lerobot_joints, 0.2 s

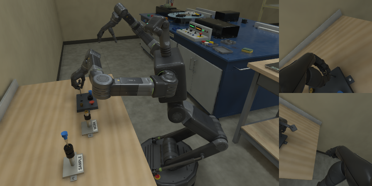R joints 133 51 -74 105 -88 104 -125, 451 -223 1153, 0 0 -100, 100 0 0, 96, tips 15 -12 123, 21 106 124, 4 106 125, -13 107 122, -28 104 102. L joints 108 22 -85 92 60 -97 86, 588 70 945, 1 0 -100, -94 -34 -1, 2, tips 15 -38 124, 24 -55 126, 6 -55 125, -10 -40 62, -21 -40 56. Torso joints 180. Camera 147 1084 1525, 6 -85 -52, -100 -6 -1
{"right_j1.pos": 133.4, "right_j2.pos": 50.7, "right_j3.pos": -73.6, "right_j4.pos": 105.4, "right_j5.pos": -88.2, "right_j6.pos": 104.0, "right_j7.pos": -125.5, "right_grip.pos": 100, "right_thumb_x.pos": 14.9, "right_thumb_y.pos": -12.0, "right_thumb_z.pos": 123.1, "right_index_x.pos": 21.1, "right_index_y.pos": 105.7, "right_index_z.pos": 124.2, "right_middle_x.pos": 3.9, "right_middle_y.pos": 106.2, "right_middle_z.pos": 125.3, "right_ring_x.pos": -12.5, "right_ring_y.pos": 106.7, "right_ring_z.pos": 121.6, "right_little_x.pos": -28.2, "right_little_y.pos": 104.4, "right_little_z.pos": 102.2, "left_j1.pos": 107.9, "left_j2.pos": 21.8, "left_j3.pos": -84.8, "left_j4.pos": 92.2, "left_j5.pos": 60.3, "left_j6.pos": -96.8, "left_j7.pos": 86.1, "left_grip.pos": 2, "left_thumb_x.pos": 15.4, "left_thumb_y.pos": -38.5, "left_thumb_z.pos": 124.1, "left_index_x.pos": 24.1, "left_index_y.pos": -54.8, "left_index_z.pos": 125.6, "left_middle_x.pos": 6.0, "left_middle_y.pos": -55.3, "left_middle_z.pos": 125.1, "left_ring_x.pos": -9.7, "left_ring_y.pos": -40.1, "left_ring_z.pos": 62.1, "left_little_x.pos": -20.7, "left_little_y.pos": -39.5, "left_little_z.pos": 56.3, "t1.pos": 179.7}

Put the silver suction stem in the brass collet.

{"right_j1.pos": 133.4, "right_j2.pos": 50.8, "right_j3.pos": -73.6, "right_j4.pos": 105.4, "right_j5.pos": -88.2, "right_j6.pos": 104.0, "right_j7.pos": -125.5, "right_grip.pos": 100, "right_thumb_x.pos": 14.9, "right_thumb_y.pos": -11.9, "right_thumb_z.pos": 123.1, "right_index_x.pos": 21.1, "right_index_y.pos": 105.6, "right_index_z.pos": 124.3, "right_middle_x.pos": 3.9, "right_middle_y.pos": 106.2, "right_middle_z.pos": 125.3, "right_ring_x.pos": -12.6, "right_ring_y.pos": 106.7, "right_ring_z.pos": 121.6, "right_little_x.pos": -28.2, "right_little_y.pos": 104.3, "right_little_z.pos": 102.2, "left_j1.pos": 110.2, "left_j2.pos": 21.3, "left_j3.pos": -83.4, "left_j4.pos": 90.6, "left_j5.pos": 62.2, "left_j6.pos": -98.4, "left_j7.pos": 84.3, "left_grip.pos": 0, "left_thumb_x.pos": 15.8, "left_thumb_y.pos": -46.1, "left_thumb_z.pos": 121.6, "left_index_x.pos": 23.0, "left_index_y.pos": -50.7, "left_index_z.pos": 124.2, "left_middle_x.pos": 5.9, "left_middle_y.pos": -52.0, "left_middle_z.pos": 123.6, "left_ring_x.pos": -9.7, "left_ring_y.pos": -40.1, "left_ring_z.pos": 60.0, "left_little_x.pos": -20.8, "left_little_y.pos": -39.5, "left_little_z.pos": 54.4, "t1.pos": 179.9}
